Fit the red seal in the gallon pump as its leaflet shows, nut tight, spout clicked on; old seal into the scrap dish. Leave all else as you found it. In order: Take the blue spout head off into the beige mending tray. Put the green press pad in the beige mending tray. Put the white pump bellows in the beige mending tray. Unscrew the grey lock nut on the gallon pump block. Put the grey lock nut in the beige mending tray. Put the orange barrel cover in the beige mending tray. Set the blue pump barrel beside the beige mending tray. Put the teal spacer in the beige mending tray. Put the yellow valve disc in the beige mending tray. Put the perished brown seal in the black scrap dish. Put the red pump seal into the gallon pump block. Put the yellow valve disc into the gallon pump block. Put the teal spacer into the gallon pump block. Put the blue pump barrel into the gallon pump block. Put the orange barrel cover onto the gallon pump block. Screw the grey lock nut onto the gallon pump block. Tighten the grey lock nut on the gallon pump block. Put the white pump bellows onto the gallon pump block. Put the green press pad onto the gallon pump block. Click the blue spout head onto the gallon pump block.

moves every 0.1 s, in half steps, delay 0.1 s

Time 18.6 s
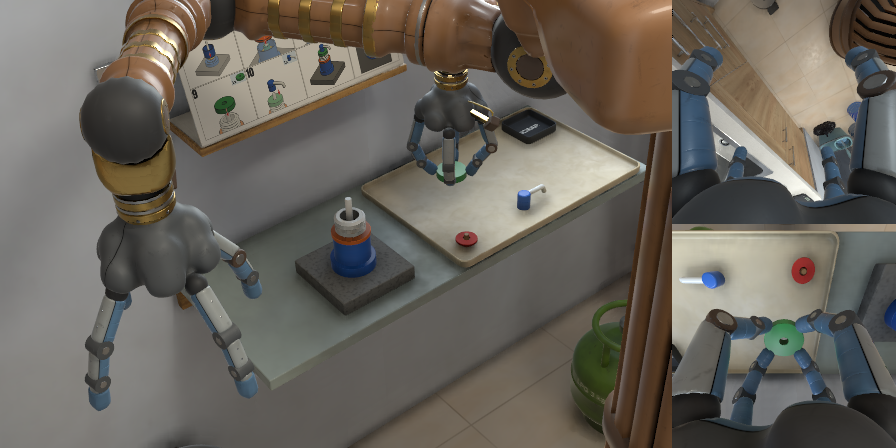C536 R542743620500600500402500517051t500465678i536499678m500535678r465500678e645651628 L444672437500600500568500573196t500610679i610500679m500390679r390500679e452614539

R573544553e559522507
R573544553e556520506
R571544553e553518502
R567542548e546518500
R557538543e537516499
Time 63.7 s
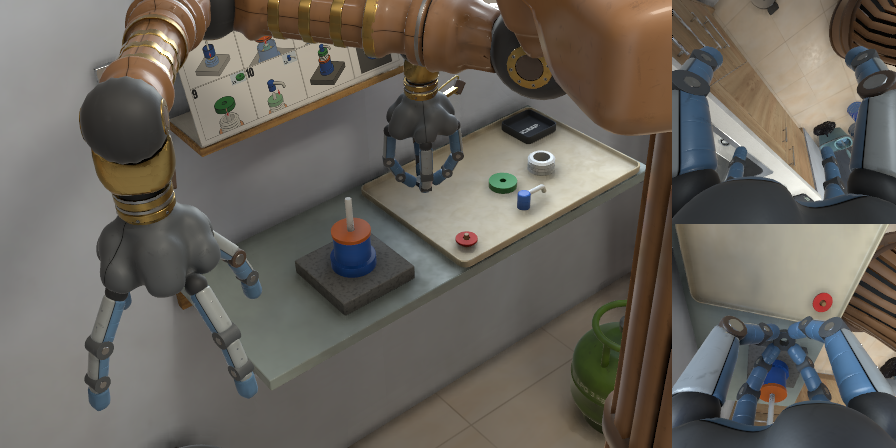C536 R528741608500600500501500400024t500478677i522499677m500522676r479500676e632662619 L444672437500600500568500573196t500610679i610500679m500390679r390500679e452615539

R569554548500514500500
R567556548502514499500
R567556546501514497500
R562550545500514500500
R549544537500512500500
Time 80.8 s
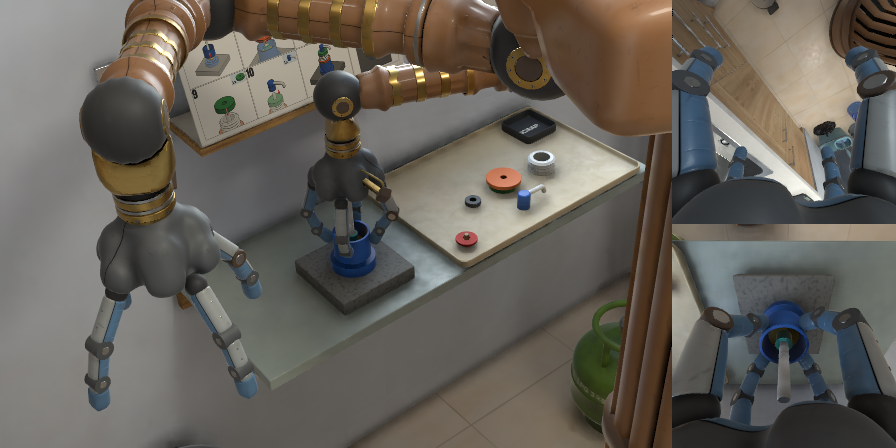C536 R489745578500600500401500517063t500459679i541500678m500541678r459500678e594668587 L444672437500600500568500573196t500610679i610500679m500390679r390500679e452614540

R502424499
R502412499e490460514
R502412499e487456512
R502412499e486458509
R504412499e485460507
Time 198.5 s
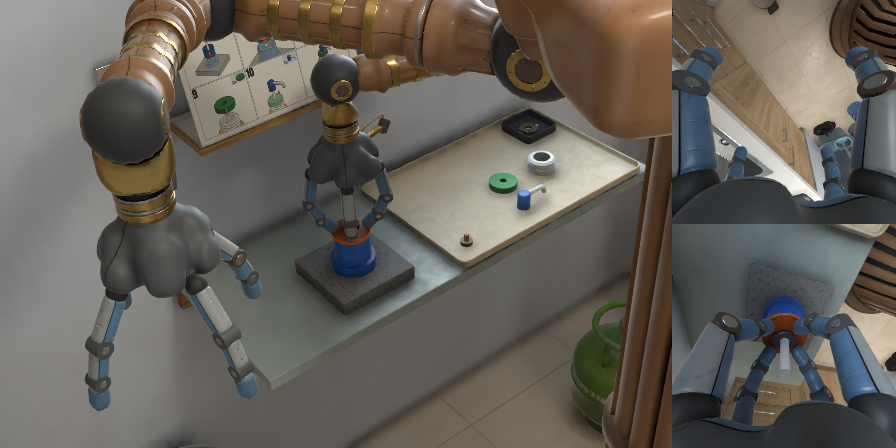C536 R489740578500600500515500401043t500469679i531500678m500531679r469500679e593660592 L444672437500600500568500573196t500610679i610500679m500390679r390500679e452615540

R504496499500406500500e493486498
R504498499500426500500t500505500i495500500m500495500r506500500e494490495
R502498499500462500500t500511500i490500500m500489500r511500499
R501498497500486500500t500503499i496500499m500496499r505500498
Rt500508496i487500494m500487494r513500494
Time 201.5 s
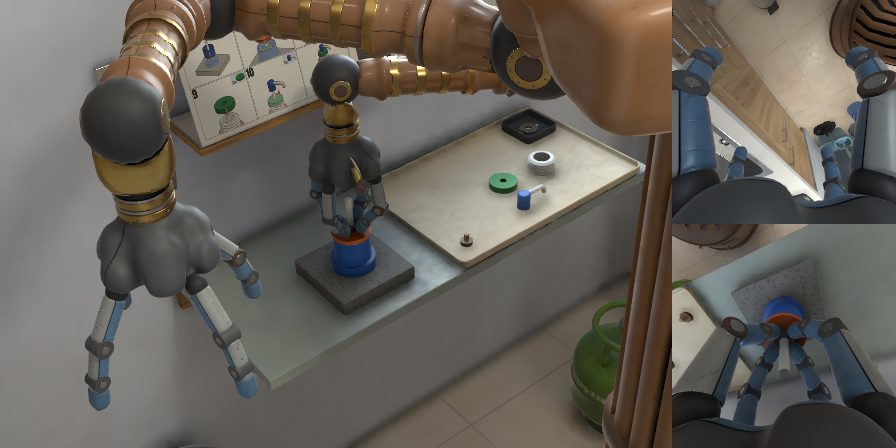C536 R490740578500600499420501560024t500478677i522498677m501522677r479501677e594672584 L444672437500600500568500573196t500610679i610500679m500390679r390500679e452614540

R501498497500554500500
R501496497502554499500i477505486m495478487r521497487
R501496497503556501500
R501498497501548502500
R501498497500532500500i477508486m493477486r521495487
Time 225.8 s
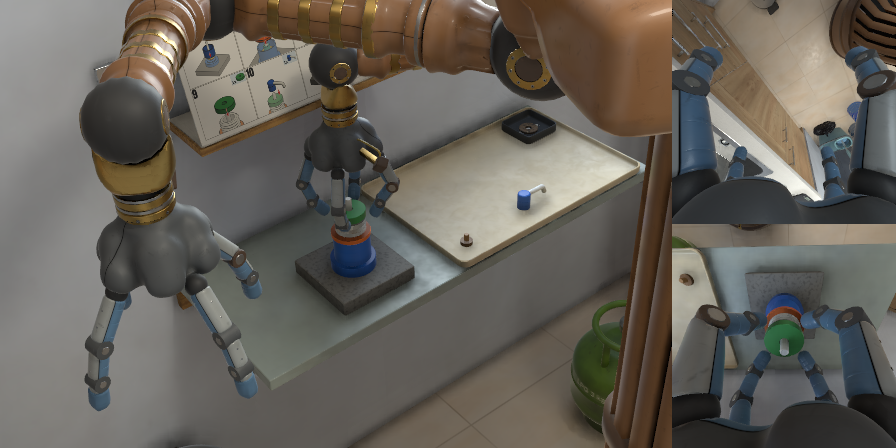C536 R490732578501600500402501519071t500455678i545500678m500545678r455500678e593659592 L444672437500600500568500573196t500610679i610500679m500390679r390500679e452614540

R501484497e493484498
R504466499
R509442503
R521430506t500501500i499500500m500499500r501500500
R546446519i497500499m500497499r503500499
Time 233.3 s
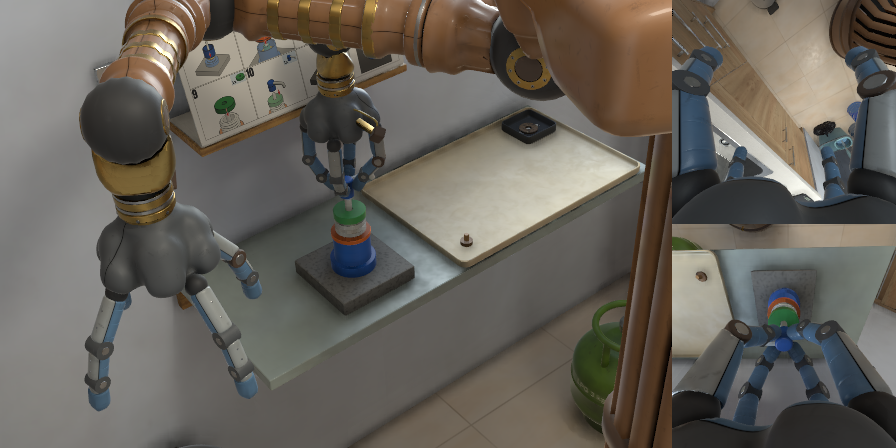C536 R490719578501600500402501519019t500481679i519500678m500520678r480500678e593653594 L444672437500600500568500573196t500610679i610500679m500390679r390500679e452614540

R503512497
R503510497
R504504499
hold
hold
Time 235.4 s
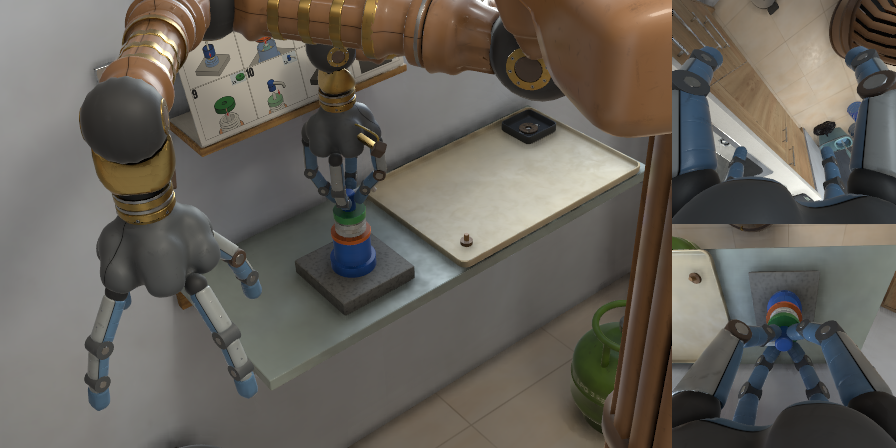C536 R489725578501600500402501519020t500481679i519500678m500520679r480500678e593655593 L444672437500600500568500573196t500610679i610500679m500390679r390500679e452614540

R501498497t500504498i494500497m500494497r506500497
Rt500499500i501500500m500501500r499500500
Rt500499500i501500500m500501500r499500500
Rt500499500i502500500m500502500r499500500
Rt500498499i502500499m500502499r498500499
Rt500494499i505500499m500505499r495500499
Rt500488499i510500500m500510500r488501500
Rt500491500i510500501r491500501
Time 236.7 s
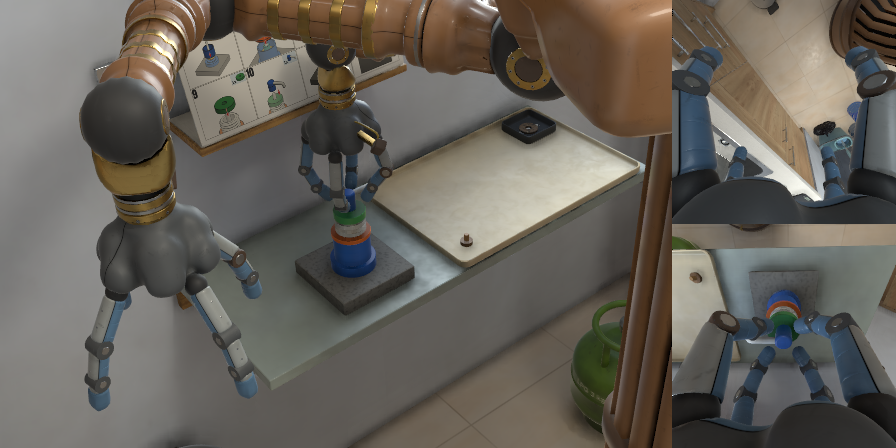C536 R489723578501600500402501519045t500467678i533500679m500532679r468500679e593655594 L444672437500600500568500573196t500610679i610500679m500390679r390500679e452614540

R510430491t500497500i503500500m500504500r496500500
R523430472t500495500i506500500m500506500r494500500
R537438451t500497500i503500500m500503500r497500500e506484513
R548450433t500494500i507500500m500507500r493500500e508492512
R553460423t500497500i503500500m500503500r497500500e509498508
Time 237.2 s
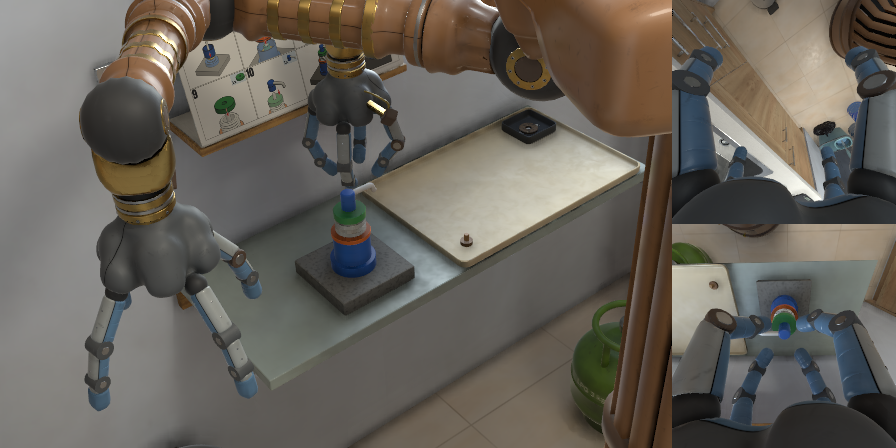C536 R496704568500600500402500519056t500462678i538500679m500538679r462500679e595650599 L444672437500600500568500573196t500610679i610500679m500390679r390500679e452615540

R555466420t500492500i508500500m500508500r492500500e505482511
R552470425t500497500i503500500m500503500r497500500e502464514
R540478446t500493500i508500500m500508500r492500500e499470509
R525484465t500490500i511500500m500511500r489500500e495474504
R514492483t500490500i510500500r490500500e494482500
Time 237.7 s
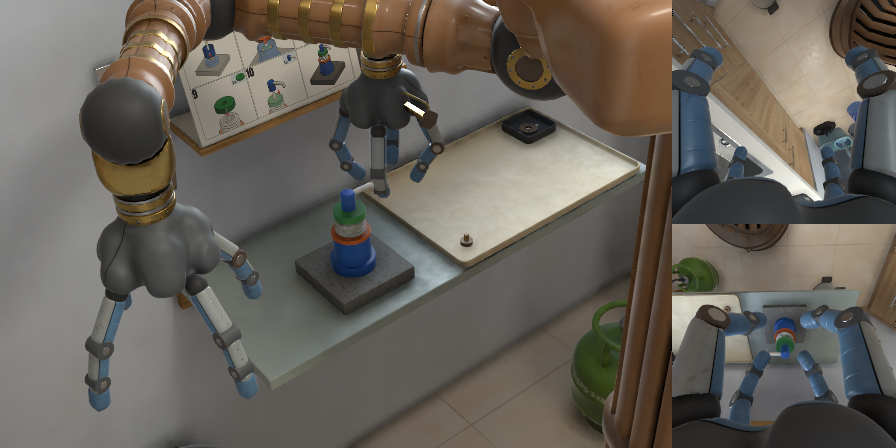C536 R508697552500600501402500519078t500451679i548500679m500548679r452500679e597643603 L444672437500600500568500573196t500610679i610500679m500390679r390500679e452615540

Rm500507500
R503500497m500503500
hold
hold
hold
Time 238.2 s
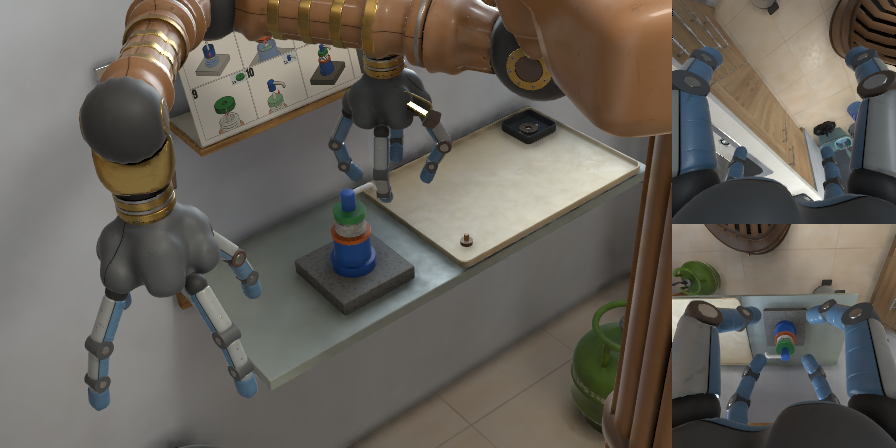C536 R508697551501600500402501519090t500445679i554500679m500555679r446500679e597643603 L444672437500600500568500573196t500610679i610500679m500390679r390500679e452615540

hold
hold
hold
hold
hold
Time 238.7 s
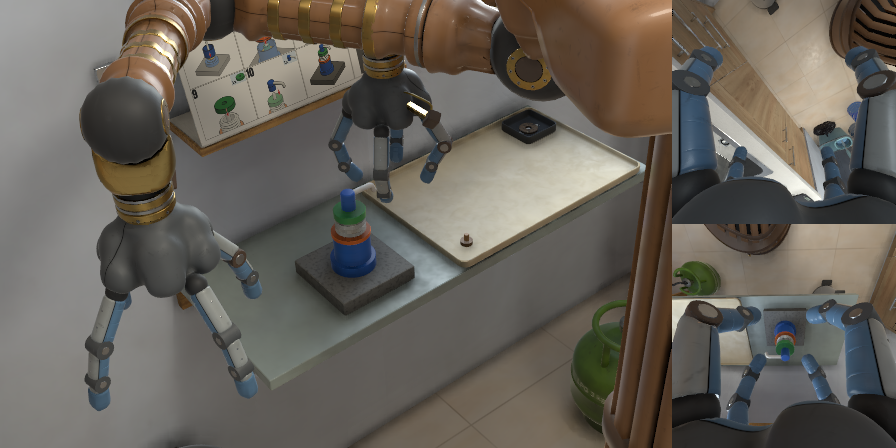C536 R508697551501600500402501519090t500445679i554500679m500555679r446500679e597643603 L444672437500600500568500573196t500610679i610500679m500390679r390500679e452615540

done
